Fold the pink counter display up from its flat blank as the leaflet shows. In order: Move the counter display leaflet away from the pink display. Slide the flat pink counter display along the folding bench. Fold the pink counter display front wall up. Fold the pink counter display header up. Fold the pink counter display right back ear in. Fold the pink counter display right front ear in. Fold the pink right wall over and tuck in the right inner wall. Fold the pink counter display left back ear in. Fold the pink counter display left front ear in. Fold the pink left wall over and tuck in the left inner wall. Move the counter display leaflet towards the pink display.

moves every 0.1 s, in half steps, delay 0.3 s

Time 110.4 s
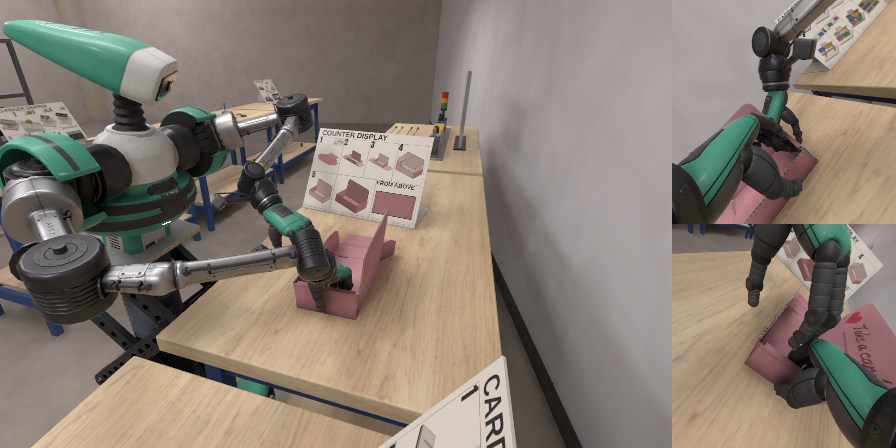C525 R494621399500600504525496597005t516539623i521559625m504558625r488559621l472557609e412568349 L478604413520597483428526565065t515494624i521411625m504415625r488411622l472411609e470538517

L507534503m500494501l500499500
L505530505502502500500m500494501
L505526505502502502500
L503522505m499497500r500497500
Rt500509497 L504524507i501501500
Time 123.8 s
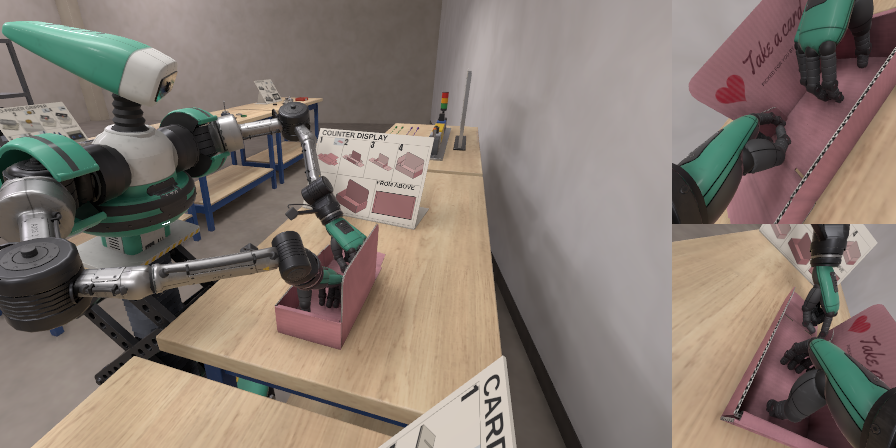C525 R490622396500600499540500592058t515510624i521584625m504583625r487584622l472585609e406567344 L507623434505600495429507570000t533422595i530391621m505460563r490463558l478463555e469545531

Li499497499
hold
Ri500499500 Li499498499
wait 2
L498502511502500502500
Rt496507500i500498500m500501501 L487500534502502502500i499498499
L485496554505506505500
L499492564510508510500
Rt496507499 L507490568513512514500i500501500e475476544
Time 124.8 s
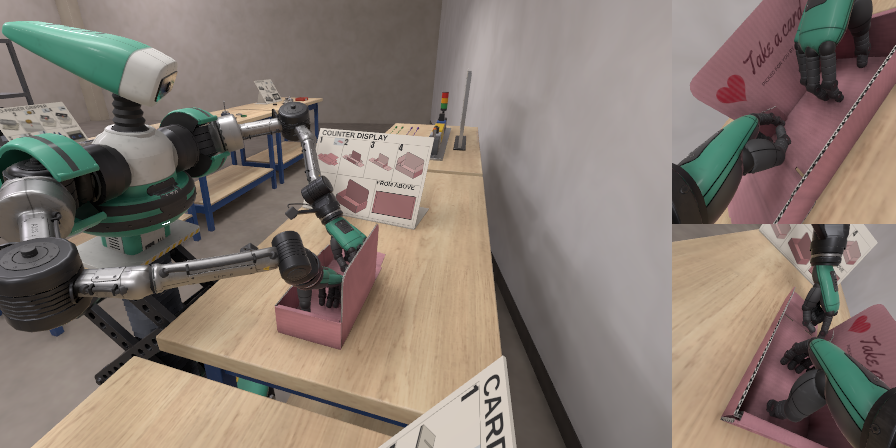C525 R490622396500600499540500592058t515510625i521583625m504583625r487584622l472585609e406567344 L506623436505600496430507571000t533422595i529389621m505460563r490463558l478463555e468545534

L504490577510518510500i501502501e469494554
Rm501501500 L497494582505524503500e457522575
L490502584499530496500e446530581
L483508581496532489500
Rt495507500m500500501 L480508578493534487500
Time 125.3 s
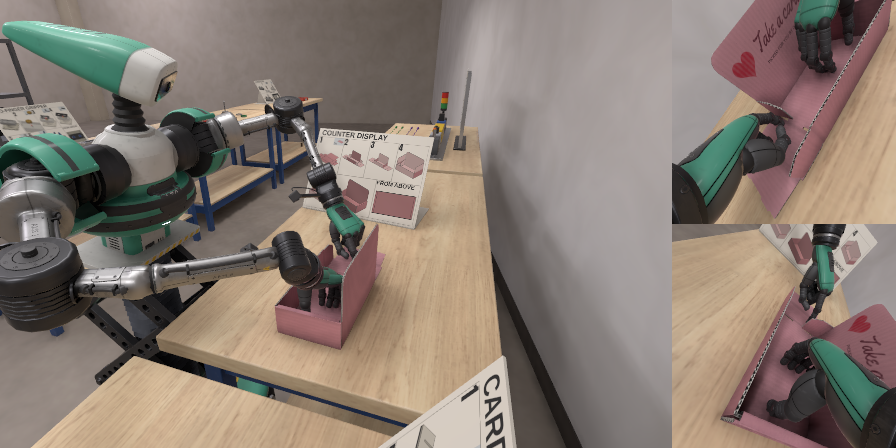C525 R490622396500600500540500592057t515510624i521583625m504583625r487584622l472585609e406567344 L504620453499600503436497577000t533422595i528389621m505460563r490463558l478463555e462542545

L471512566496536489500e432538564
L463510545497536488500e441534548
L463508516500530490500
L472500484501520494500
L488498464502512500500
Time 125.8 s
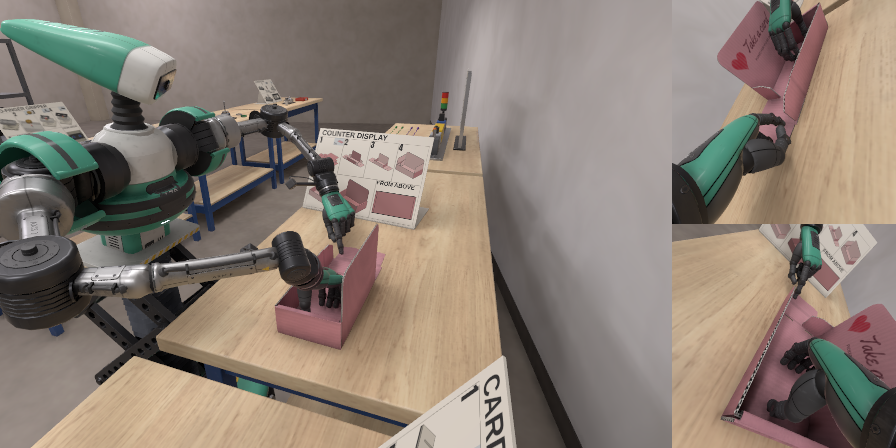C525 R490622396500600500540500592057t515510624i521582625m504583625r487584622l472585609e406567344 L497621475510599497466506594000t533422595i529390621m505460563r490463558l478463555e441553569

L510498459500506502500
L532498467501506504500
Ri499499500 L546496476504512507500
L553494478506516509500
Ri499500500 L554492474506520509500
